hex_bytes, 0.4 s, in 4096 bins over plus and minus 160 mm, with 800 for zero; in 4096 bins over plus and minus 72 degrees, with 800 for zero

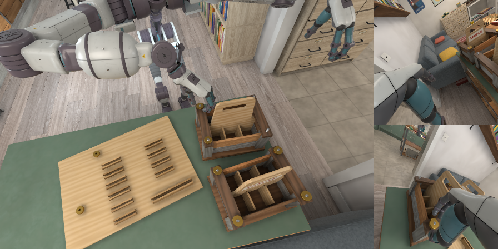R 10 605 446, 2 100 -4, 86 -4 -51, 40, tips 21 28 153, 33 88 154, 9 88 154. L 477 477 605, 1 100 0, -34 0 94, 119, tips 21 14 152, 30 -130 154, 6 -130 154. Camera 1523, -6 86 50, 100 7 0

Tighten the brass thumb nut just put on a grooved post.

812804806805825502AA08008008008008008008008008008027FF800800800800000800800800800800800800800800
